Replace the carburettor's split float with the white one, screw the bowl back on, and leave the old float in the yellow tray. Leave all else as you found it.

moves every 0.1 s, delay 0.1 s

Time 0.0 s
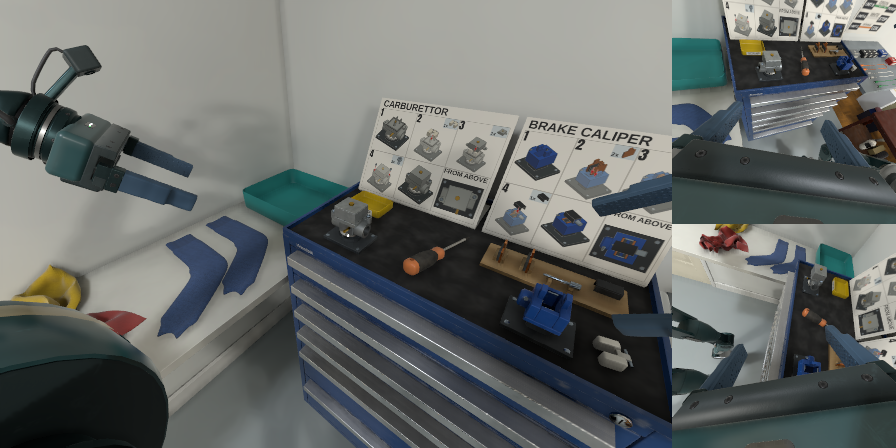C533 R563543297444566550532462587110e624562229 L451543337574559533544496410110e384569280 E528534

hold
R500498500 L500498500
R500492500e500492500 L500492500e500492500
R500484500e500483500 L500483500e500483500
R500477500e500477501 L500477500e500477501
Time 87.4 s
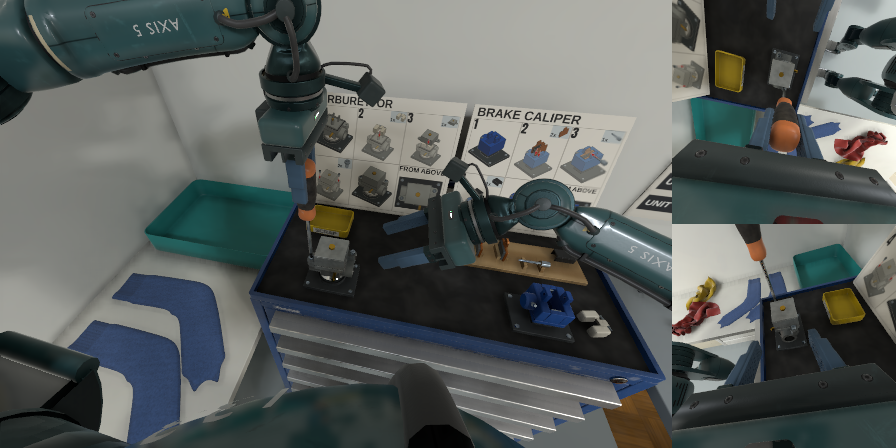C543 R522588326419556518522500597066e617562261 L490562330501600500500500400029e416516315 E515544

L500502499500439499500
L500502499500440499500
L501502499500440499500
L501502499501439499500e502489497
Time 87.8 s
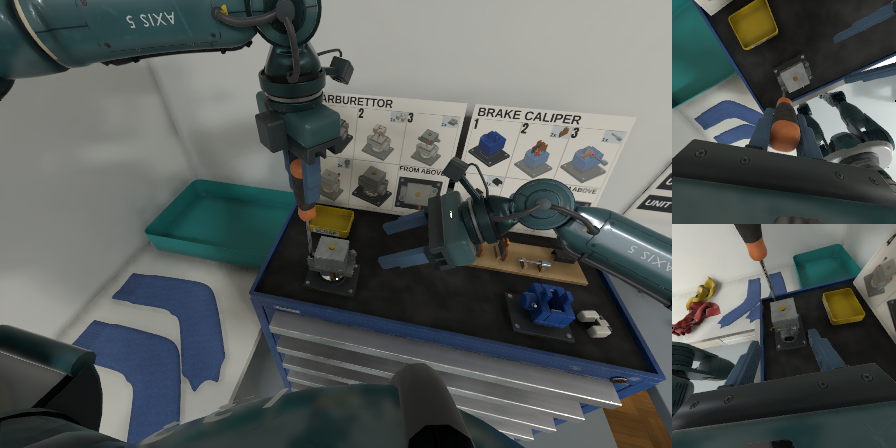C543 R522588326419556518522500597066e617562261 L490562330501600501577500436029e416513314 E515544

L501503499500439499500
L501503500500439499500
L501503500500439499500e504490497
L501503500500439499500
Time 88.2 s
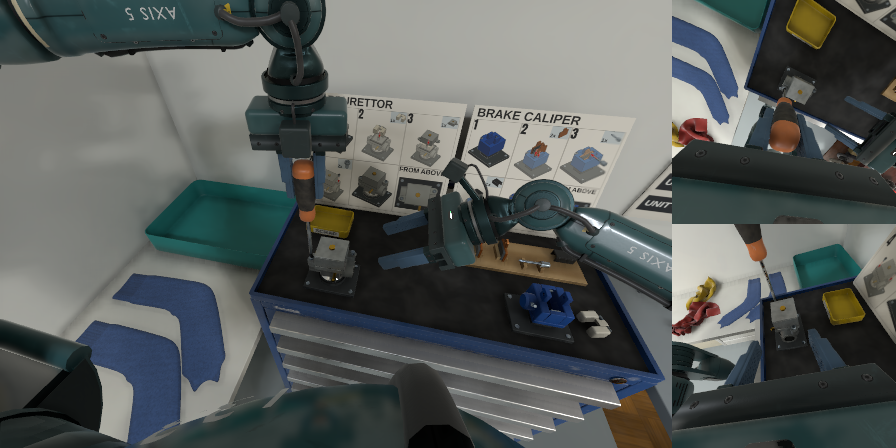C543 R522589326419556518522500597066e617562261 L491563329500600502598500520029e418508312 E515544

L501503500500439499500
L501503501500443499500
L501503501500464500500
L501503500500487500500
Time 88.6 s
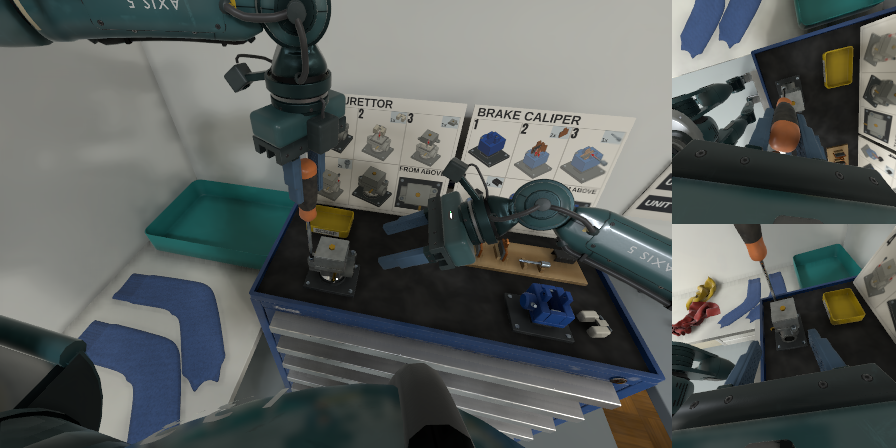C543 R522589326419556518522500597066e617562261 L491563330499600501558500581029e419505311 E515544

L500503500
hold
L500502500
L500498500e500496498
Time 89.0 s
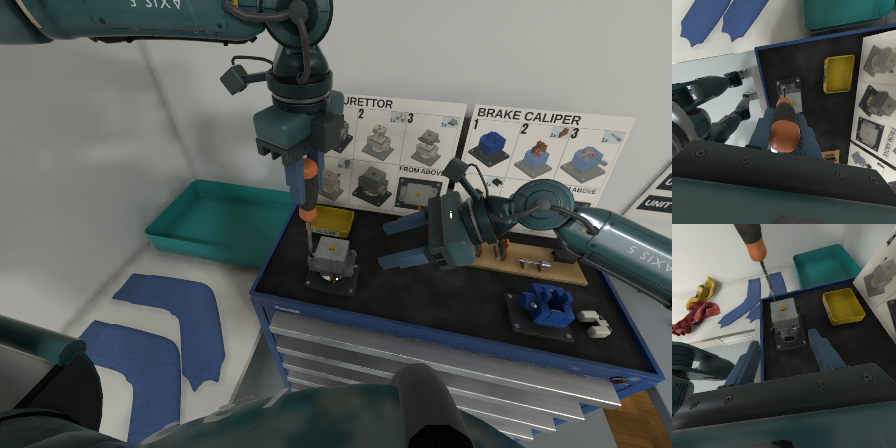C543 R522589326419556518522500597066e617562261 L491562330499600501557500582029e419505311 E515544

L500495500499503500500
L500494500499524500500
L500497499500547500500
L499499499500558501500
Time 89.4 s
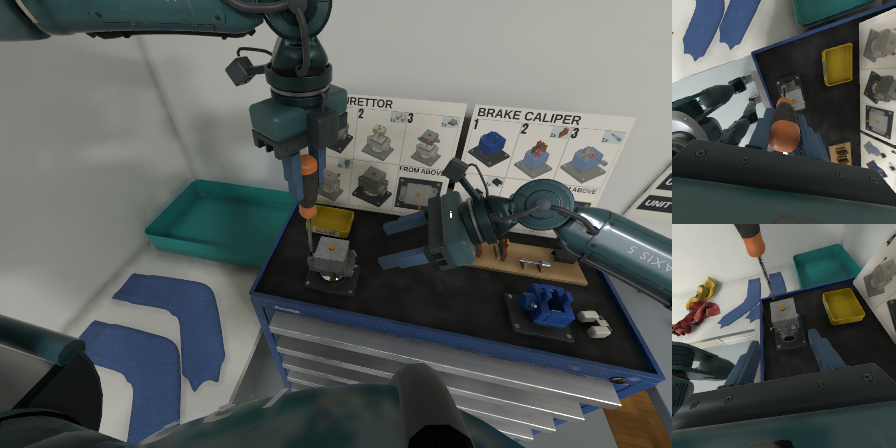C543 R522589326419556518522500597066e617562261 L491561329499600501582500558029e418506311 E515544

L499500499500560501500e496508502
L498500500500559501500
L498500500499559500500
L499500500499560501500
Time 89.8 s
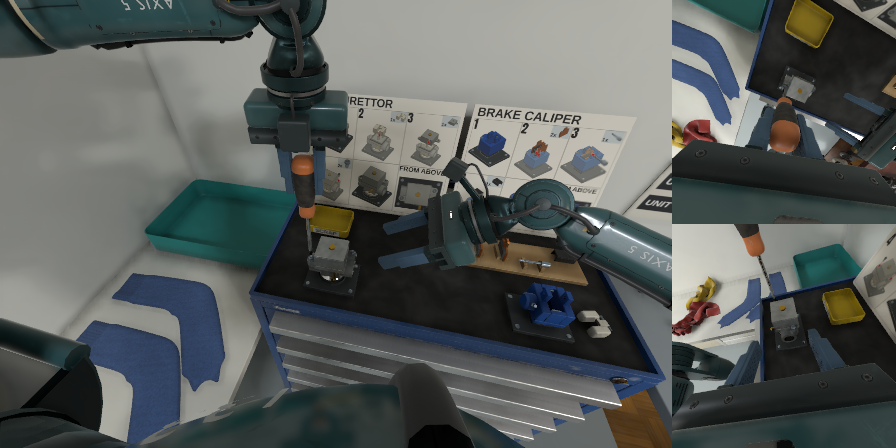C543 R522588326419556518522500597066e617562261 L490561329500600501596500474029e417510313 E515544

L499500501500560501500
L500500501500560501500e498507502
L499500501499560501500
L499499501499560501500
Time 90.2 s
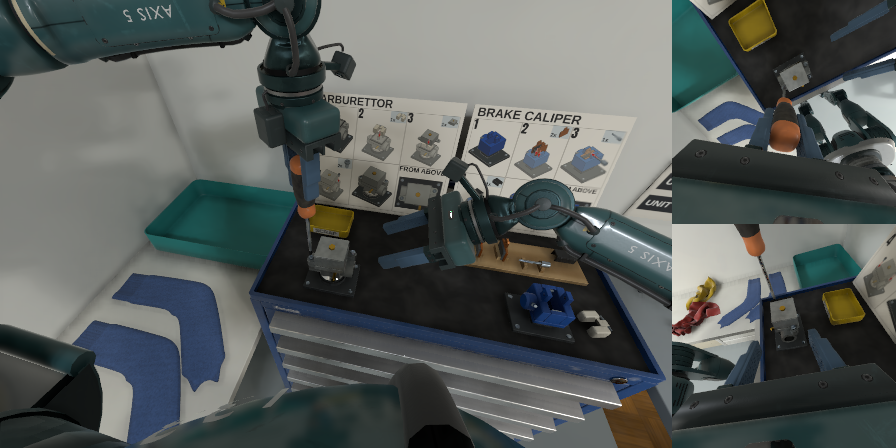C543 R522588326419556518522500597066e617562261 L490561330501600501540500408029e416514314 E515544

L500499502499560500500
L501500502500560500500e500506502
L501500501500560501500
L500500501500560501500
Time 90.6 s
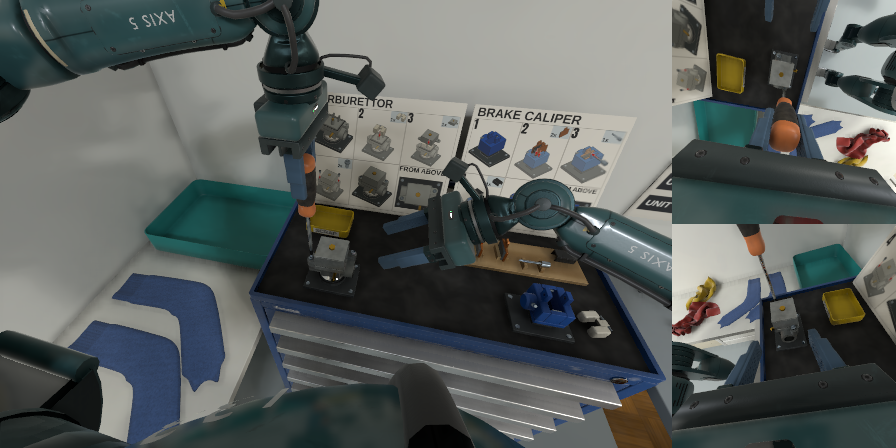C543 R522588326419556518522500597066e617562261 L490561330501600500453501412029e417518315 E515544

L501500501499559501500
L501500501499559501500
L502500500500560501500e504505503
L502500500500560501500
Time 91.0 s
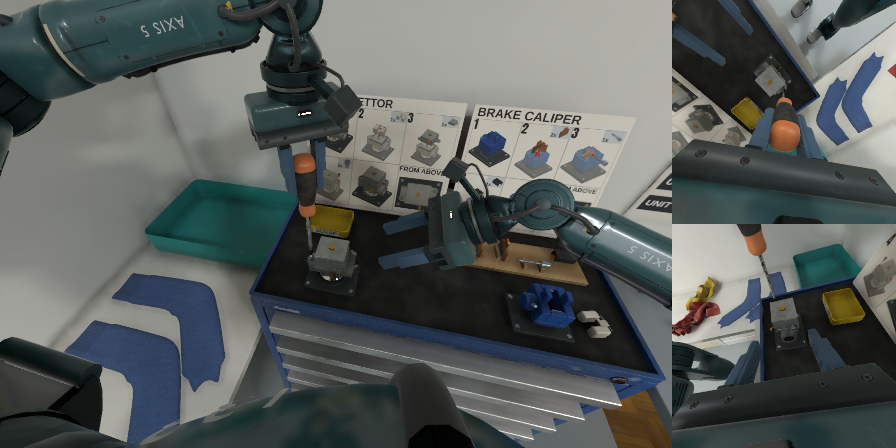C543 R522589326419556518522500597066e617562261 L490561331501600499402500480029e418521317 E515544

L501500500500560501500
L501501500499560501500
L501502500500556501500e503504502
L501505500500535501500
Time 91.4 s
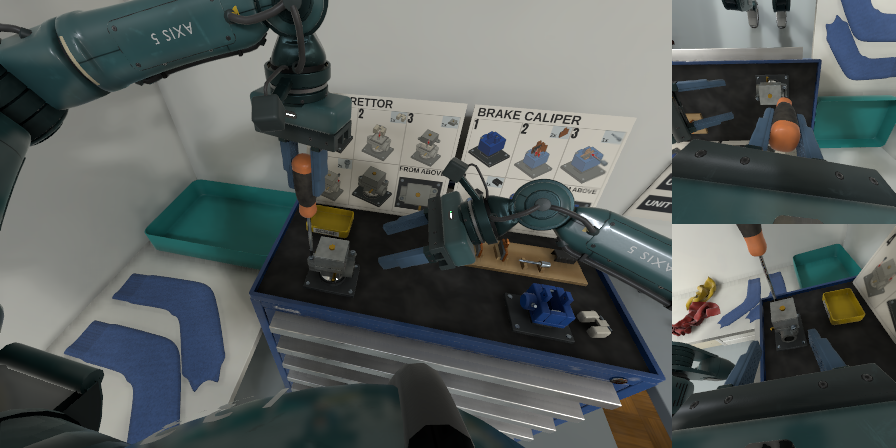C543 R522589326419556518522500597066e617562261 L491562331499600499422500562029e420524318 E515544

L501506499500509500500
L500505500500478499500
L499505500500453499500
L499505501500441499500
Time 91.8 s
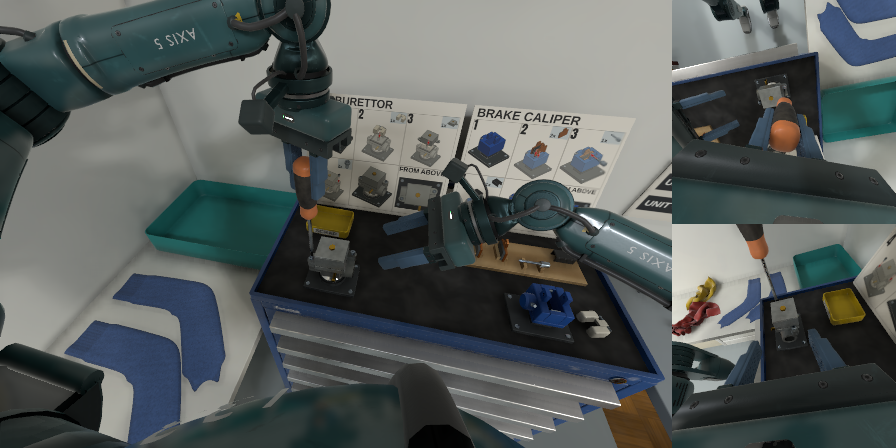C543 R522589326419556518522500597066e617563262 L491562331499600499409500542029e419524318 E515544

L498505500500439499500e494493496
L498504500500439498500
L499503500501439498500
L499503500501439499500
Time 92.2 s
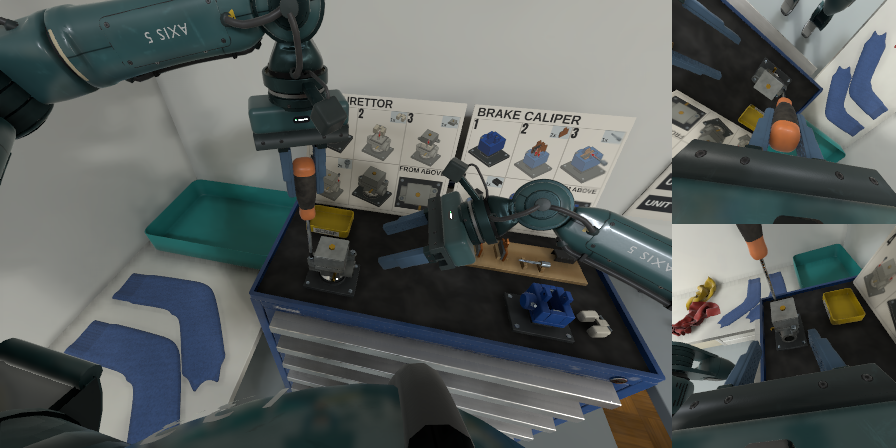C543 R522588326419556518522500597066e617562262 L490562330501600499410500457029e418521317 E515544

L499503500501439499500
L499503500501439499500e496492496
L499503500500438499500
L500502499500439499500
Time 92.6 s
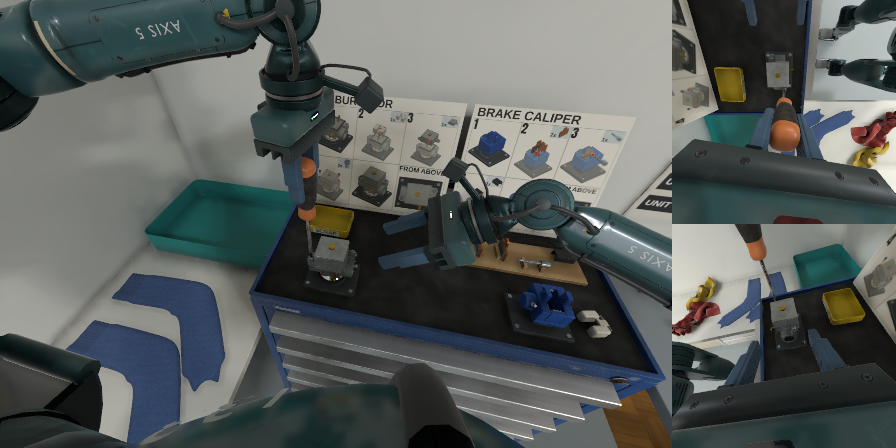C543 R522588326419556518522500597066e617562261 L490562330501600500477500403029e416518315 E515544

L500502498501439499500
L500502498501439499500e499491497
L500502499500439499500
L501502499500439499500
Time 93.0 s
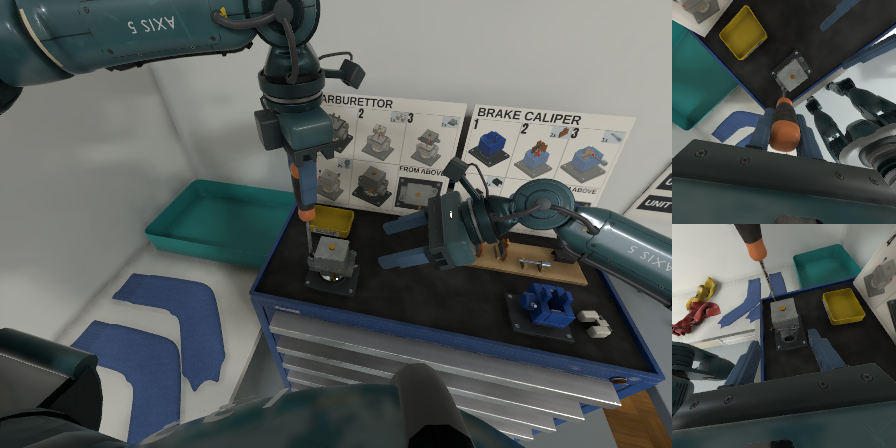C543 R522589326419556518522500597066e617562261 L490563330501600502562501421029e416515314 E515544

L501502499500439499500e502490497
L501502500500439499500
L501502500500440499500
L502502500500439499500
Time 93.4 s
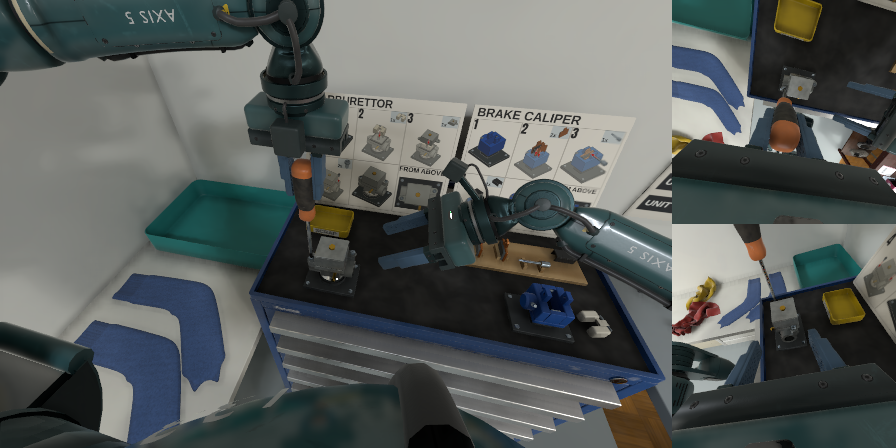C543 R522589326419556518522500597066e617562261 L491562329500600502600500498029e417511313 E515544

L502502500500439499500e504489497
L501502501500440499500
L501502501500444499500
L501502501500464499500
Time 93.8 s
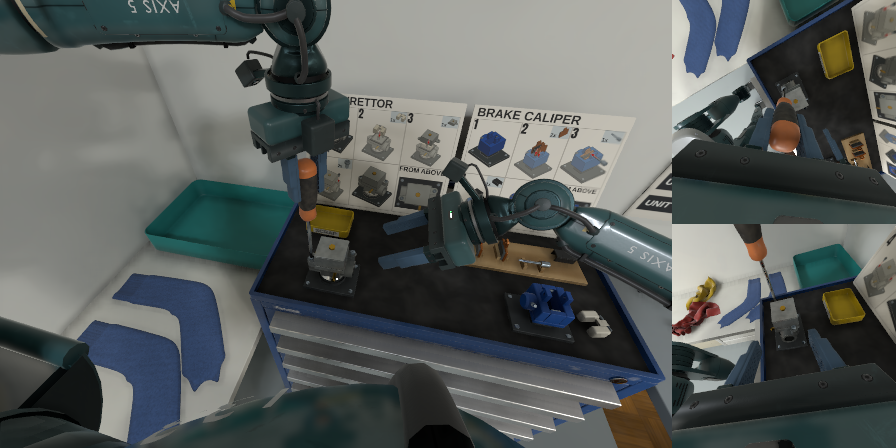C543 R522589326419556518522500597066e617562261 L491562330499600501566500575029e418507312 E515544

L500503500500486500500
hold
hold
L500498500
L500494500499504500500
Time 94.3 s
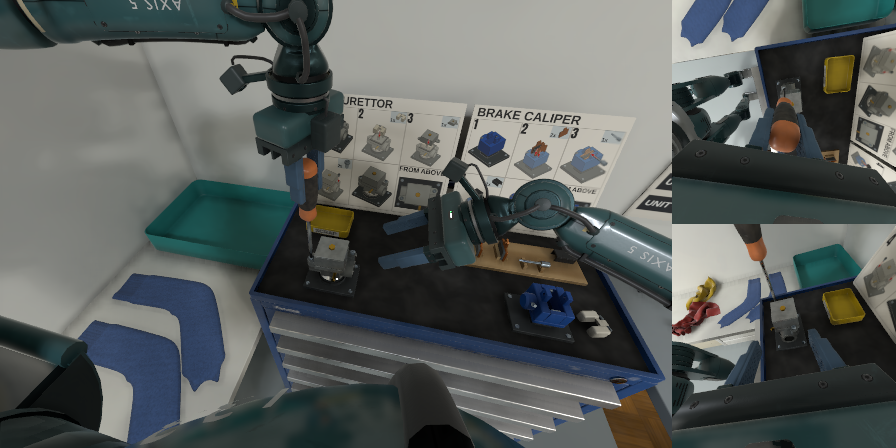C543 R522589326419556518522500597066e617562261 L491562330499600501556500583029e419506312 E515544

L500494500499524500500
L500497499500547500500e497505501
L499500499500558501500
L499500500500559501500
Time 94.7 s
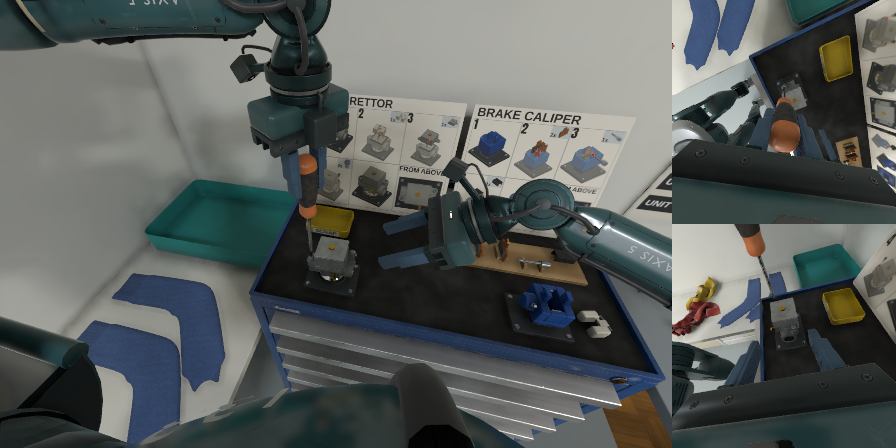C543 R522588326419556518522500597066e617562261 L491561329499600501588500548029e418508312 E515544

L499500500499559500500
L498499500499560500500e496509502
L499500500500560501500
L499500500500560501500
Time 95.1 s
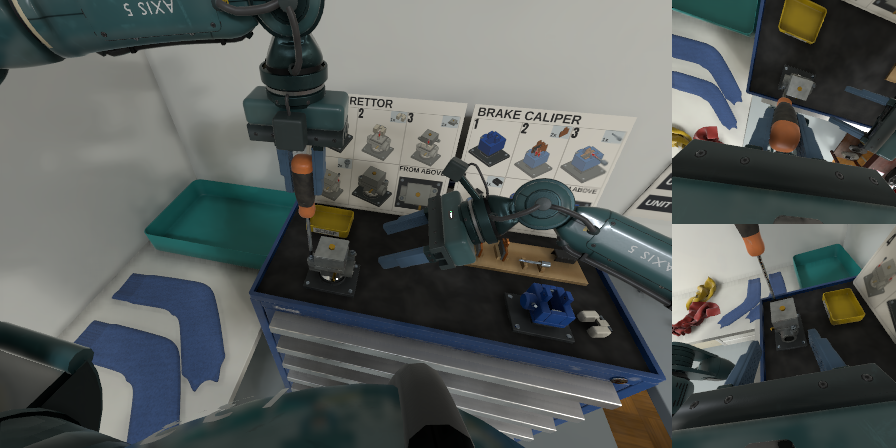C543 R522588326419556518522500597066e617562261 L490561329501600501593500463029e417512314 E515544

L499500501500560501500
L499500501500560500500e499508502
L500500501499560501500
L500499501499560501500
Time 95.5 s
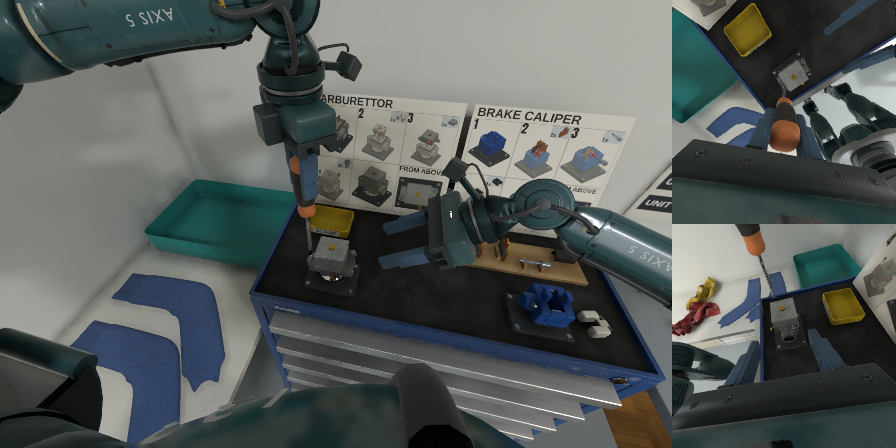C543 R522588326419556518522500597066e617562261 L490561330502600501529500404029e416516315 E515544

L501499501500560501500e501505502
L500500502500559501500
L501500501499560501500
L501500501499560501500
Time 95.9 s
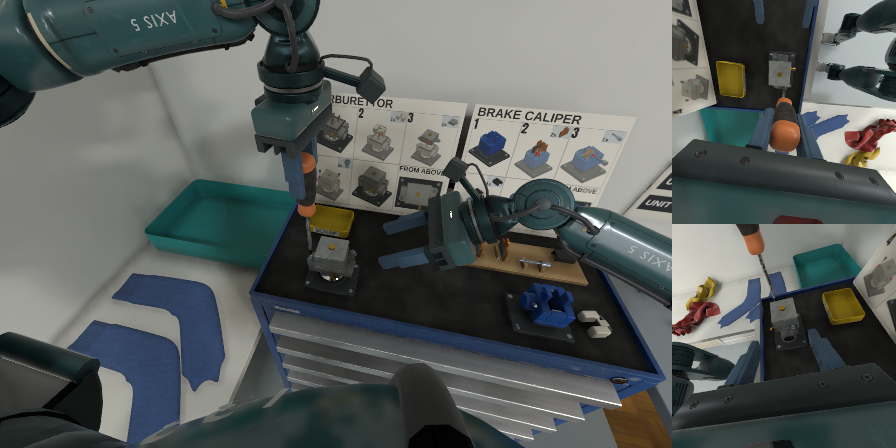C543 R522588326419556518522500597066e617562261 L490561330501600500444500417029e417520316 E515544

L501500501500560501500
L501500501500560501500e502504502
L502500500499560501500
L502499500499560501500
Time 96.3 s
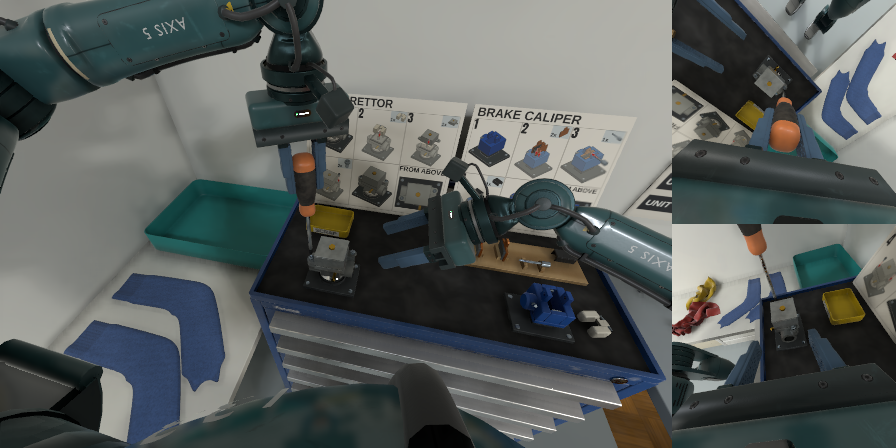C543 R522588326419556518522500597066e617562261 L490561331500600499400500491029e419522317 E515544

L501501500500560501500e501498500
L501503499500556501500
L501505499500535501500e500499500
L500506500500509500500
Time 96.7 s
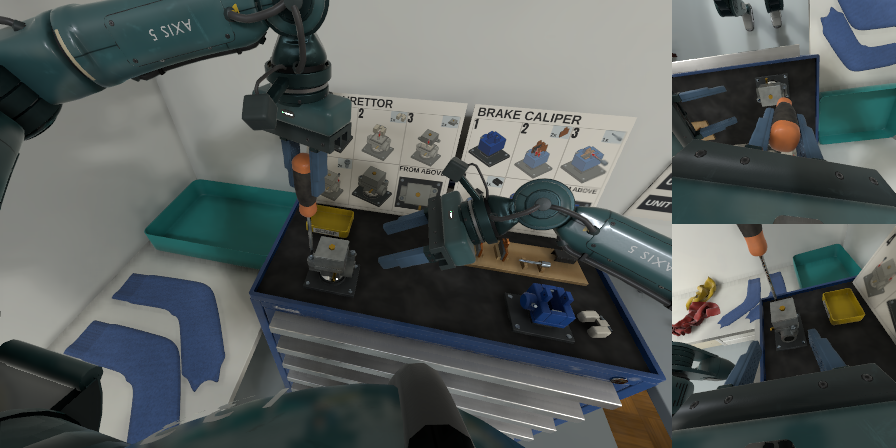C543 R522588326419556518522500597066e617562261 L491562330499600499426500568029e420522318 E515544

L499505501500477499500
L499505501500453499500
L499505501500441499500e496495497
L498505501500439499500e494494496
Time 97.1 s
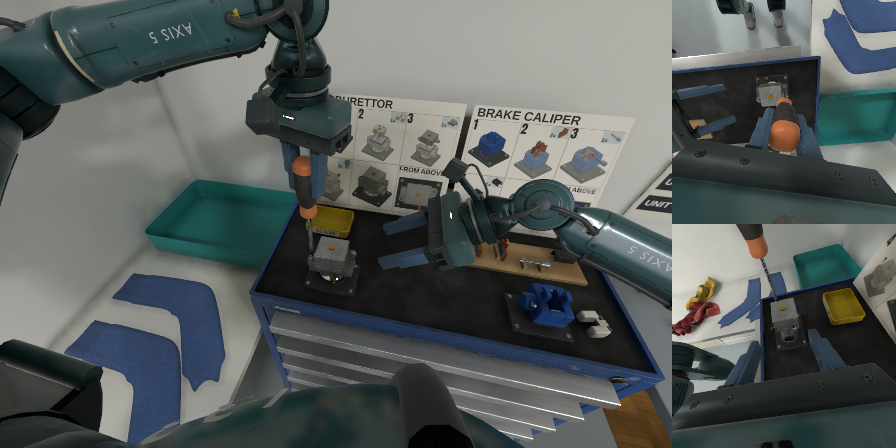C543 R522589326419556518522500597066e617563261 L491562331500600499405500533029e419521317 E515544

L498505500500439499500e495496497
L499505500500439499500e496495497
L499505499500439499500e496495497
L499505499500438499500e496495497
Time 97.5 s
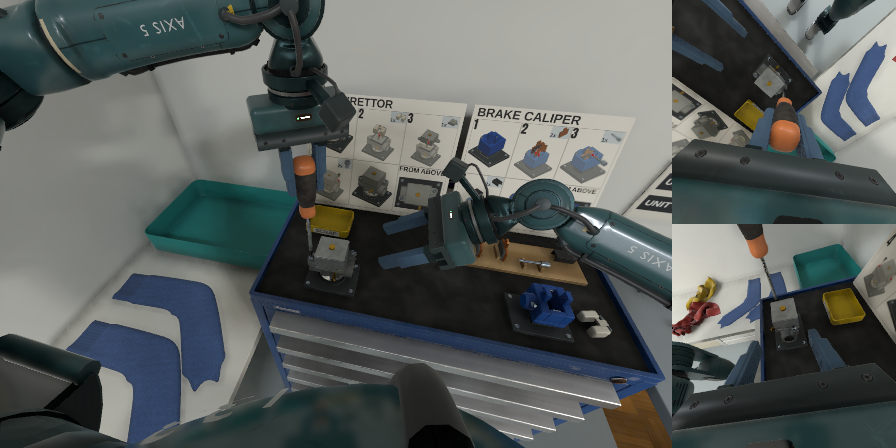C543 R522588326419556518522500597066e617562262 L490562331500600500415500447029e417518316 E515544

L499505499500438498500e496494496
L499505499500439498500e496494496
L500505499500439498500e498495497
L501505499500439498500e498494497
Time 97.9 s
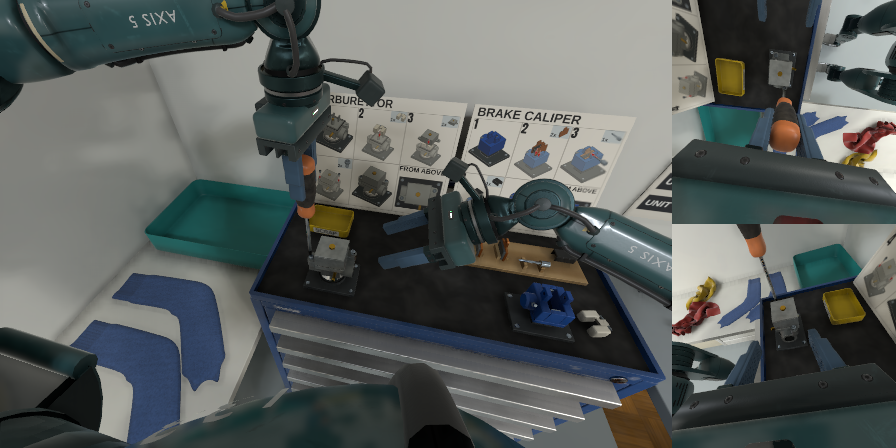C543 R522588326419556518522500597066e617562262 L490561330501600501488501401029e416514314 E515544

L501505499500439499500e499493497
L501505499500439499500e500494498
L501505499500438498500e500493497
L502505499501439498500e501494498
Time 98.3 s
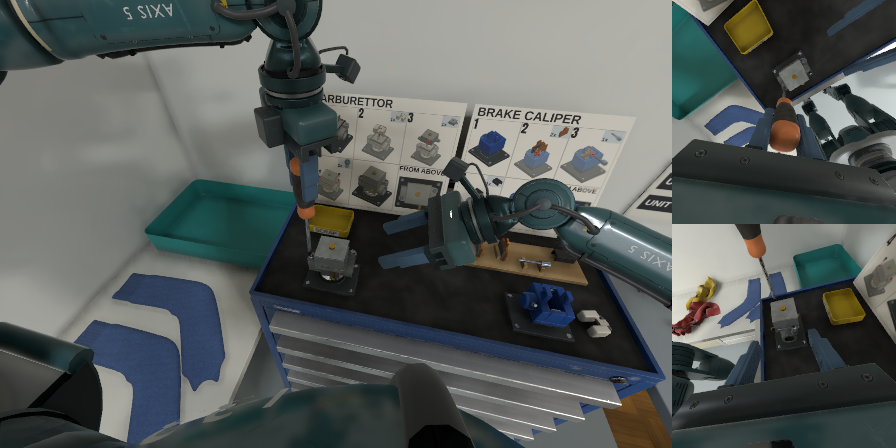C543 R522588326419556518522500597066e617562262 L490561330500600501570501428029e416510313 E515544

L502505500501439499500e502497500
L502505501500439499500e502496499
L501505501500439499500e502493498
L501505501501439499500e502491497
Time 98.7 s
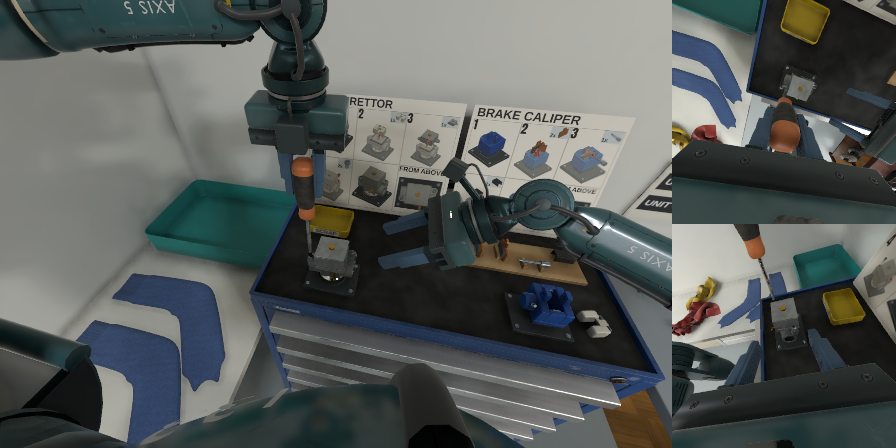C543 R522588326419556518522500597066e617562262 L491561329499600501600500509029e418507312 E515544

L501506501501438499500e503491497
L501506502501443499500e503492497
L500506502500464500500
L500506502500486500500
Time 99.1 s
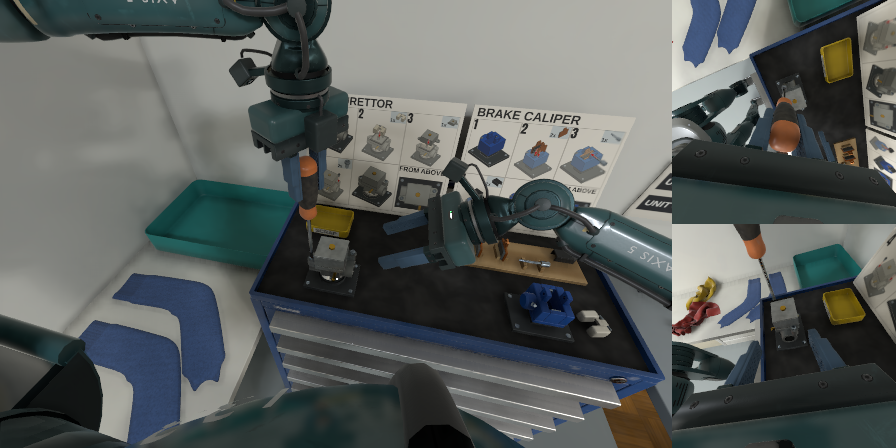C543 R522588326419556518522500597066e617562262 L491561330499600501561500579029e419504311 E515544

L499506501
hold
L499505501
L499501501
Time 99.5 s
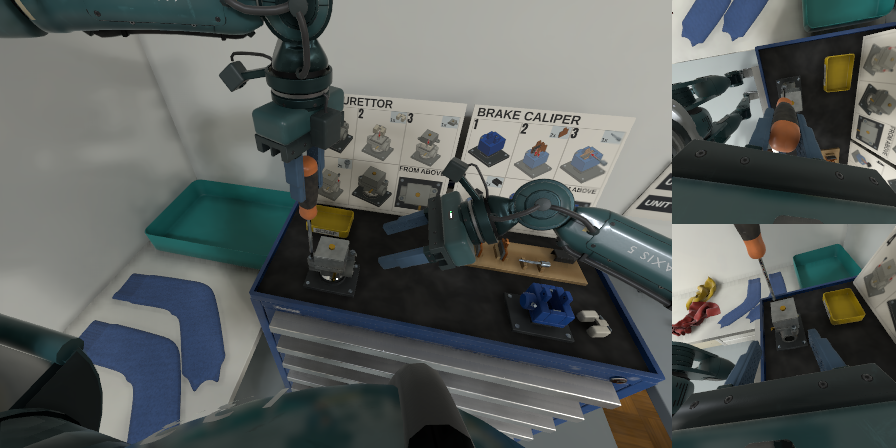C543 R522588326419556518522500597066e617562262 L491561330499600501557500582029e419504311 E515544

L499497501500503500500
L499493500500524501500
L500491499500546501500
L500494499500557501500
